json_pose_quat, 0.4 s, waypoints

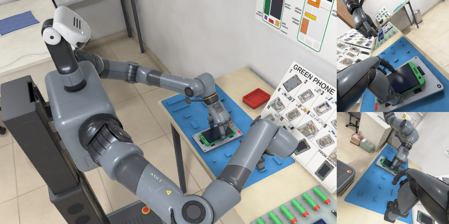R 522 -282 110, -1 0 -100, 15 99 0, 30, tips 17 14 108, 27 78 110, 6 44 75, -13 40 67. L 522 -51 32, 2 -1 -100, -16 99 -1, 43, tips 17 -6 124, 27 -86 125, 6 -45 63, -14 -43 56. Base. Camera 71 -787 981, 23 69 -69, 91 -41 -11
{"right": {"position": [0.522, -0.282, 0.110], "rotation": [0.005, -0.074, -0.997, 0.001], "gripper": 0.030, "thumb": [0.017, 0.014, 0.108], "index": [0.027, 0.078, 0.110], "middle": [0.006, 0.044, 0.075], "ring": [-0.013, 0.040, 0.067]}, "left": {"position": [0.522, -0.051, 0.032], "rotation": [0.012, -0.078, 0.997, -0.005], "gripper": 0.043, "thumb": [0.017, -0.006, 0.124], "index": [0.027, -0.086, 0.125], "middle": [0.006, -0.045, 0.063], "ring": [-0.014, -0.043, 0.056]}, "base": [0.000, 0.000, 0.000]}

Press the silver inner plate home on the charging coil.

{"right": {"index": [0.027, 0.078, 0.109]}, "left": {"position": [0.522, -0.051, 0.031], "gripper": 0.049, "thumb": [0.016, -0.002, 0.124], "index": [0.027, -0.090, 0.125], "middle": [0.006, -0.045, 0.064], "ring": [-0.013, -0.043, 0.057]}}
